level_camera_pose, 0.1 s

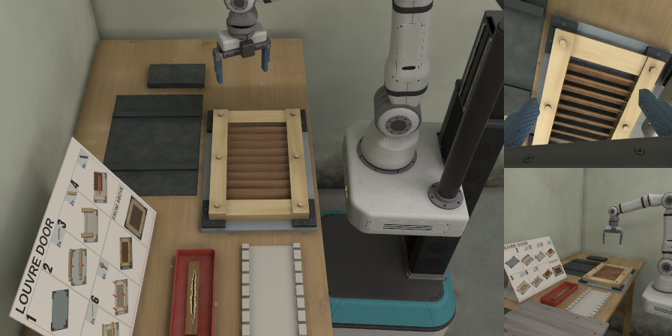R -26 965 1157, 0 100 0, 93 0 38, 110. Base. Camera 1175, 0 75 66, 100 0 0
R493741539500600500593500538110 B500500500

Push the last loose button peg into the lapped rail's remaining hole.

done
